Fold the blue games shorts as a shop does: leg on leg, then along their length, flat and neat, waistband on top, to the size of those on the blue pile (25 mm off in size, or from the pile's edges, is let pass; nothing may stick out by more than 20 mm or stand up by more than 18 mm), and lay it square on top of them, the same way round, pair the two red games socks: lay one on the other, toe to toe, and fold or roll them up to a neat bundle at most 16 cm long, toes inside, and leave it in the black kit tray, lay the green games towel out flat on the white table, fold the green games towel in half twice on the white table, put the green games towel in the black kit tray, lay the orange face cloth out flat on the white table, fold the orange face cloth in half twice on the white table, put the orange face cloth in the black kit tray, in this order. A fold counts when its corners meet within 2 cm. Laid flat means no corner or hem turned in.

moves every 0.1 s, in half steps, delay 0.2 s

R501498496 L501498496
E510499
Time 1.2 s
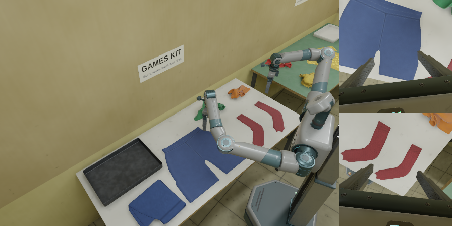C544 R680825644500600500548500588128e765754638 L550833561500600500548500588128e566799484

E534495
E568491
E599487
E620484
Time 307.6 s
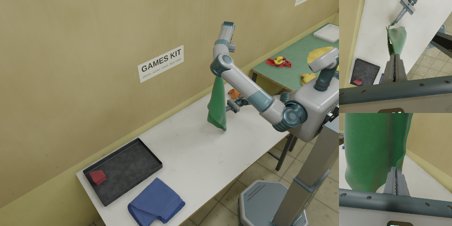C544 R579865624408515463463499593003e708823605 L572741602492599492594505466002e558686525

R546428525510502487500e579462565 L483506489509514502500
R547430528510500487500 L482508491509514502500
R545432527510500487500 L482510491509514502500
R545434527510500487500 L479512491509512502500
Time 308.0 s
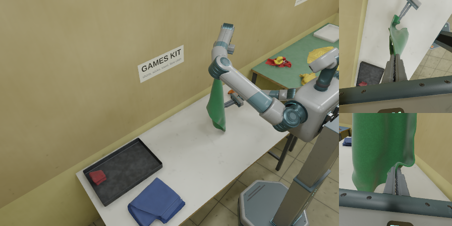C544 R585855628409523466464497593003e719820612 L569742601490599496591508460002e555686522

R544434528510500487500 L482514491510512503500
R542438527511500486500 L480516490510514503500
R542440527511500486500 L482516491510514503500
R542442527511502486500e537428553 L480516493509514502500
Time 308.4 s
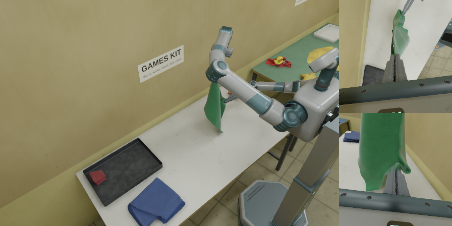C544 R593844633411532468464494593003e731810623 L566745601489599502588511454002e551688518

R542446527511502486500 L480518493509514502500
R541450529511502486500 L480520493508514503500
R541452526511500486500 L480522493508514503500
R539456525511500486500 L480522493509514502500
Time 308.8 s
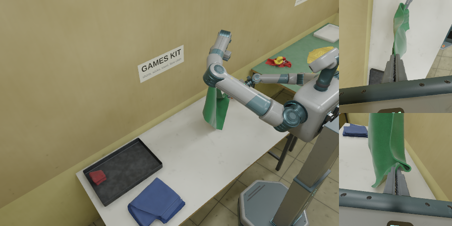C544 R600835638414542471465491593003e738798632 L562748600488599508584514448002e547691513

R539460525511500486500 L480522493510514503500e481518475
R536462525511500486500 L479522491510514503500
R538464526514498485500 L480524493509514502500
R536468525515496487500 L480526493510514500500
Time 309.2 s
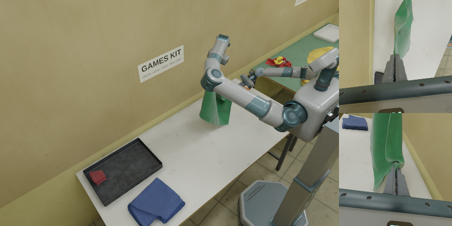C544 R606828643417550474464489593003e744788638 L559752599488598514579518442002e543695508

R535470527518494486500 L481530495508514499500
R535470527518494486500 L478532496511514498500
R534470528518494486500 L481536495510514497500
R535470527518494486500 L479538494511514498500
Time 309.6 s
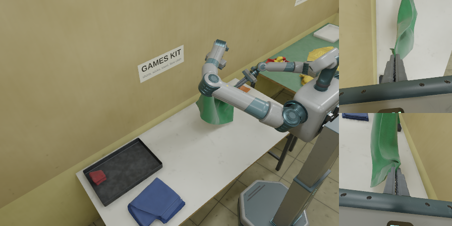C544 R613822648423560478461483590003e748778642 L555758599489597521574522436002e539700502

R532472527518494486500e503456515 L481542495510514500500
R533470530520494487500 L478546496510514500500
R530472530520494487500 L480550497508514499500
R530474530518494486500 L480552497508514499500e484538478
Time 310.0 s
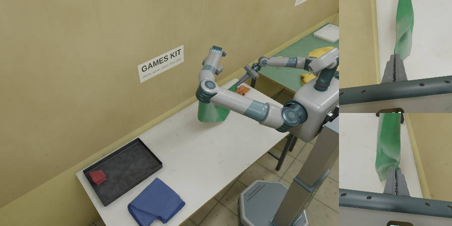C544 R618819652428567482457477587003e749773643 L551764598492596527569525432002e536705498

R529474532518494486500 L478556499510514500500
R529476532518494486500 L477558497511514498500
R528478529518494486500 L478560499511514498500
R527478531519494485500 L477562497511514498500
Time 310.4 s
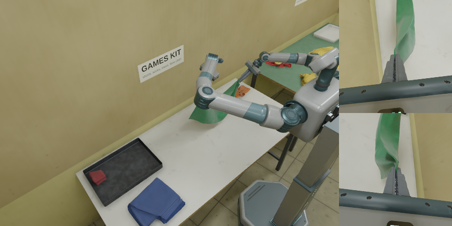C544 R623814658434574487452472583003e750766645 L548774598495595532564528428002e533711494

R525480529519494485500 L478564499510514500500
R526482532520494487500 L477568500510514500500
R526484532520494487500 L477570500508514499500e491548488
R525486534520494487500 L477572500508514499500e492544487
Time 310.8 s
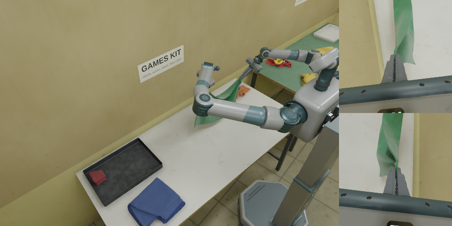C544 R628811664442581494446467577003e750760647 L543786599499592538557532425002e530722488

R523488533518494486500 L477572500510514500500
R521490531518494486500 L477572500510514500500
R519492527517494488500 L480568500510512500500
R516492525516496489500 L483560499508510499500
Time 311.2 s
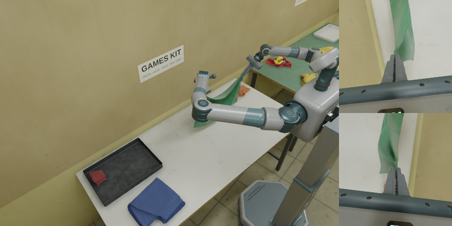C544 R631809669448585500441464572003e749757648 L539797599503591542552535422002e529727486

R514496518512498491500 L487544500506508499500
R509498512508498493500 L493528500504506501500
R506498505
hold
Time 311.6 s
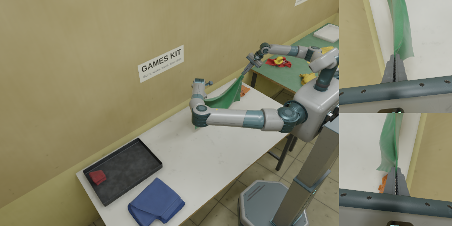C544 R633809674453588506437462568003e748755648 L536808600506589546548537420002e528735484

hold
hold
hold
hold
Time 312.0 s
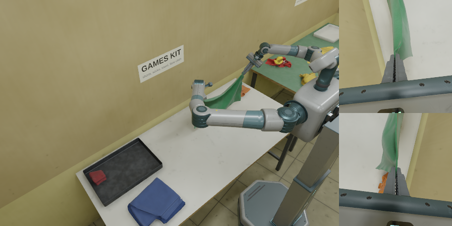C544 R634809674454589507436462567003e748754648 L536809600506588546547538420002e528736483

L503498500
hold
L503498500
hold
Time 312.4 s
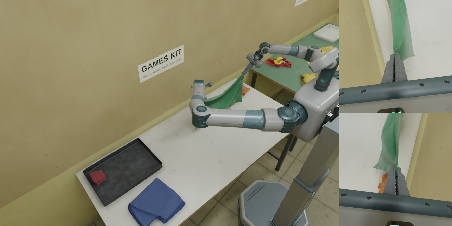C544 R634809674454589507436462567003e748754648 L536809600506588546547538420002e528736484

L501498498
hold
hold
hold
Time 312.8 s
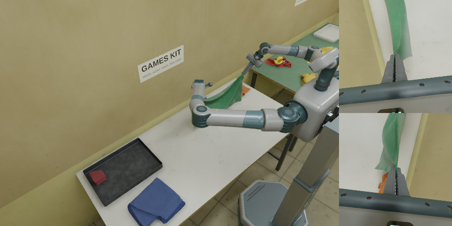C544 R634809674454589507436462567003e748754648 L536809600506588546547538420002e528736484

hold
hold
hold
hold
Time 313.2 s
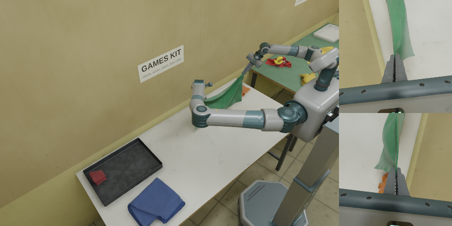C544 R634809674454589507436462567003e748754648 L536809600506588546547538420002e528736484

hold
hold
hold
hold
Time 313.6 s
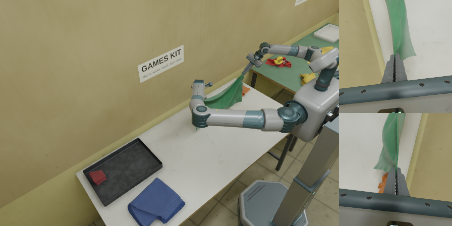C544 R634809674454589507436462567003e748754648 L536809600506588546547538420002e528736484

hold
hold
hold
hold
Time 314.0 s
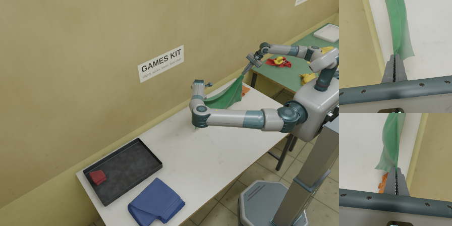C544 R634809674454589507436462567003e748754648 L536809600506588546547538420002e528736484

hold
hold
hold
hold
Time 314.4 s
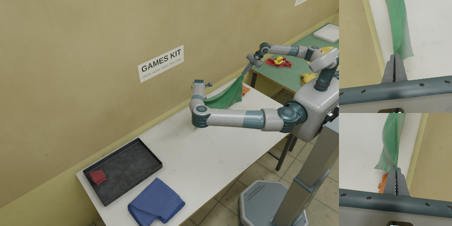C544 R634809674454589507436462567003e748754648 L536809600506588546547538420002e528736484

hold
hold
hold
hold
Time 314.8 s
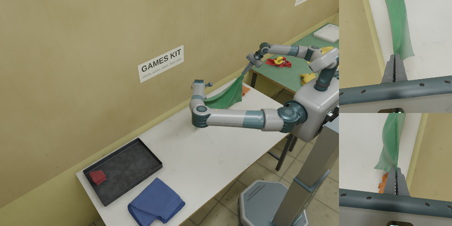C544 R634809674454589507436462567003e748754648 L536809600506588546547538420002e528736484

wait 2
R500498500502498501500 L498498499
R498498503503496500500 L496498499500504503500
R494500505506494499500 L487500500501508506500
R490502507508490499500 L482502501501510508500
R488506509511486498500 L477506500502514511500
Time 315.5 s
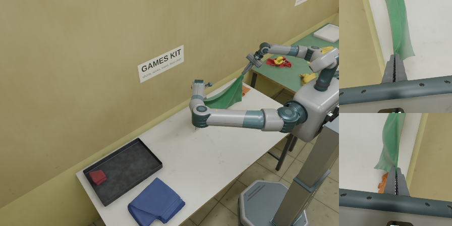C544 R633809675454588507435461566003e747755648 L535809600506588546546539420002e528736484

R487508510514484498500 L474508501500516513500
R488510509515484497500 L474510498501518516500
R490512507515482497500 L475512496501518516500
R491514506515482497500 L479516494501518516500e502500507
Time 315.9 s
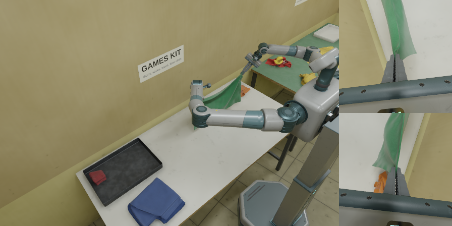C544 R631810677454589509430458558003e744755649 L531810601504589546537541417002e528737485

R494516505515482497500 L481516495501516516500e500504510
R496518502514482498500 L485516496501516516500e500504510
R499520502514482498500 L489518494501518516500
R499520502514482498500 L492520494501518516500
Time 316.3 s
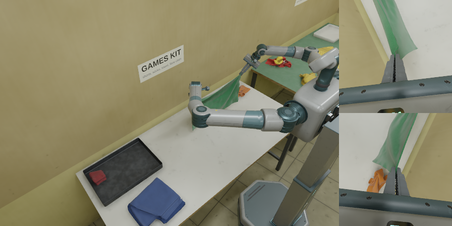C544 R629813678455589511424456548003e743756649 L528813600502589546526544414002e528737485

R500520500514484498500 L494522495502516514500
R502522497511492498500e496506499 L499524494503510510500
R505526494507498500500e498508499 L500526493502502507500
R509530492503504502500 L506528489503496502500
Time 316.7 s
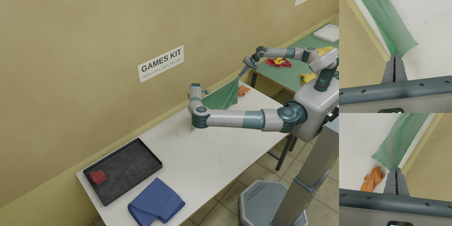C544 R629817678455588514419453535003e742757649 L526817600499588547512546412002e528739484

R513532490502506504500 L508532486503494502500
R515536487502508504500 L512534484504492501500
R516536482502508504500 L513536480503492502500
R517538481 L514538478504492501500
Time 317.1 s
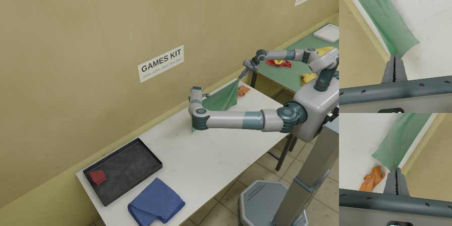C544 R630822677454587517420451536003e745760648 L526822598496588548513548413002e528742483

R519538479502506504500 L515538477504494501500
R521538476502504504500 L519540475506496502500
R523540473504504505500 L522540471506498502500
R527540468502502507500 L527540465506498502500
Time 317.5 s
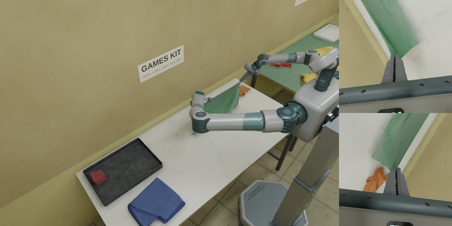C544 R632828675454586519422450538003e747763647 L528828595494587549516550415002e528744480

R530542460502502507500 L530540460507498500500
R534542455504502508500 L534542455509498502500
R538544453 L535544451509498502500e503528462
R539544449502502507500 L539544449507498500500
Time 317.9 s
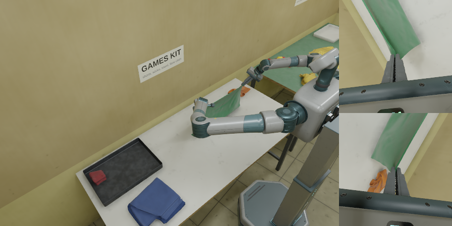C544 R637836669451584522425446539003e755768644 L533836589492585553517553417002e528750473

R542544449502502507500 L540544447506498502500
R542546444504502508500 L541546446507498500500
R542546444 L542546444509498502500
R544546443502500507500 L544546443
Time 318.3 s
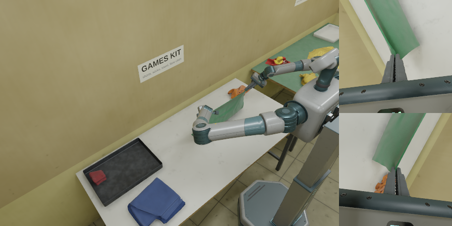C544 R642843662449582524427443539003e761772641 L538843582491582556517556419002e529754467

R542544444502500507500 L544544443508498503500
R544546446502502507500 L542544444506498502500
R541544446504502508500 L541544446509498502500
R542544449 L539544449509498502500
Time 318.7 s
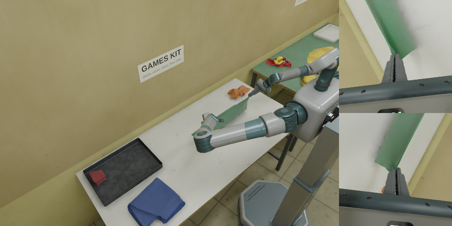C544 R649851652446580526430440538003e769777636 L545851573490580559517560422002e530761459

R539544452504502508500 L538544451509498502500
R535542454 L535542454507498500500
R534542455504502508500 L532542454507498500500
R533542457504502508500 L533542457509498502500
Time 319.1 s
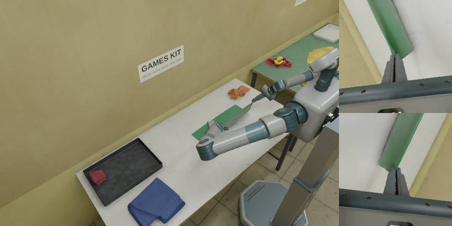C544 R657860643443577528433436538003e777783629 L552860563489577563518564425002e534769450

R534542455504502508500 L533542457508498503500
R536542457505502506500e527524468 L533542457508498503500
R533542457505500506500 L533542457508498503500
R533542457504500508500 L533542457509498502500
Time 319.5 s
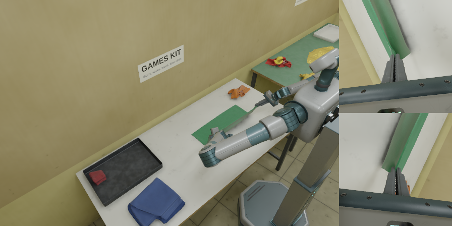C544 R661867637440574530436433537003e781787625 L557867557488575565518567428002e537773445

R531542459504502508500 L533542457509498502500
R531542459504502508500 L531542459509498502500
R533542460504502508500 L530540460509498502500
R531540463504502508500 L529540462509498502500
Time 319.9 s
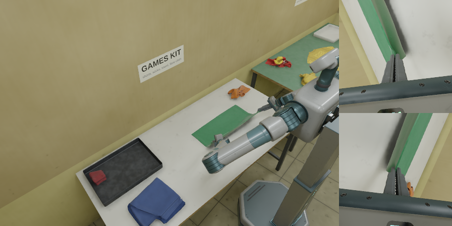C544 R666874630437571532439430536003e785791619 L562874550486572568518570431002e541779439

R531538463505502506500 L528538463508498503500
R527536465505502506500 L527536465508500503500
R525536467505502506500 L525534467508500503500e522526481
R523534470502500507500 L523532467509498502500
